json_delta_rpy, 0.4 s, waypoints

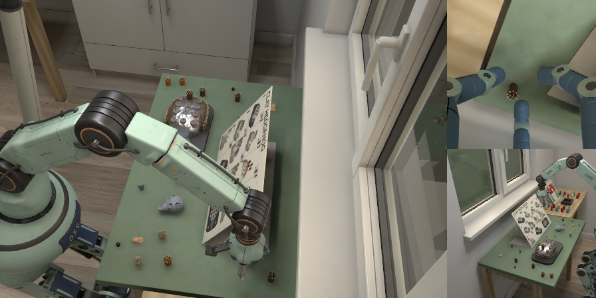R 551 -93 124, -1 0 -100, 8 100 0, 40, tips 0 -28 147, 24 13 147, -24 14 146. Base. Camera 545 -599 1210, -7 62 -78, 99 14 2

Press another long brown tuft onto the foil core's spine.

{"arm": {"position": {"x": 78.7, "y": 15.5, "z": -33.0}, "rotation": {"roll": 0.0, "pitch": -0.6, "yaw": 0.0}, "thumb": {"thumb_x": 0.0, "thumb_y": -0.1, "thumb_z": 0.0}, "index": {"index_x": 0.1, "index_y": 0.0, "index_z": -0.1}, "middle": {"middle_x": 0.0, "middle_y": 0.1, "middle_z": 0.0}}}
